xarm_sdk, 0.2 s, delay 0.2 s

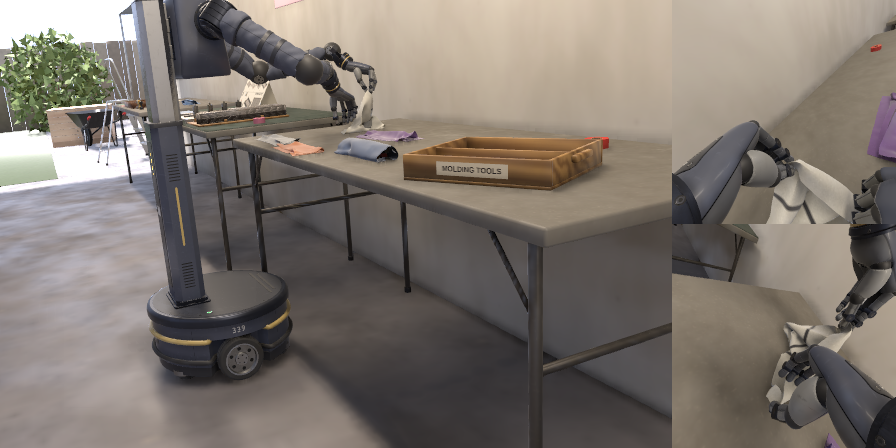R 539 -69 853, 2 1 -100, 86 51 2, 37, tips 15 21 124, 21 73 125, 4 74 125, -13 74 122, -28 76 109. L 681 -37 952, 3 -34 -94, -85 49 -20, 0, tips 15 -40 126, 21 -54 126, 3 -49 127, -13 -47 122, -27 -49 109. Base. Camera -506 -2321 1086, 39 89 -25, 90 -42 -8
right.set_servo_cartesian([538.6, -68.8, 852.8, 178.7, 0.1, 120.6])
right.set_gripper_position(330)
right.move_thumb(15.0, 21.3, 124.3)
right.move_index(21.1, 73.1, 125.4)
right.move_middle(4.4, 74.1, 125.1)
right.move_ring(-12.5, 73.9, 121.6)
right.move_little(-27.6, 76.5, 109.2)
left.set_servo_cartesian([681.4, -37.4, 952.3, -167.7, -16.1, -123.3])
left.set_gripper_position(0)
left.move_thumb(14.7, -39.6, 125.5)
left.move_index(21.1, -53.6, 126.5)
left.move_middle(3.1, -49.4, 126.5)
left.move_ring(-12.6, -46.9, 121.9)
left.move_little(-27.2, -49.0, 109.4)
base.move(0.0, 0.0, 0.0)

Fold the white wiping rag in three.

right.set_servo_cartesian([542.7, -67.9, 829.8, 178.8, 0.0, 122.7])
right.set_gripper_position(327)
right.move_thumb(15.0, 20.4, 124.3)
right.move_index(21.1, 72.6, 125.3)
right.move_middle(4.3, 72.6, 124.9)
right.move_ring(-12.5, 73.2, 121.6)
right.move_little(-27.6, 75.8, 109.2)
left.set_servo_cartesian([681.4, -37.3, 952.3, -167.7, -16.2, -123.3])
left.move_thumb(16.7, -61.9, 117.0)
left.move_index(19.8, -40.3, 121.3)
left.move_middle(4.1, -42.4, 123.0)
left.move_ring(-12.6, -47.6, 121.9)
left.move_little(-27.6, -49.5, 109.4)
base.move(0.1, 0.0, 0.0)
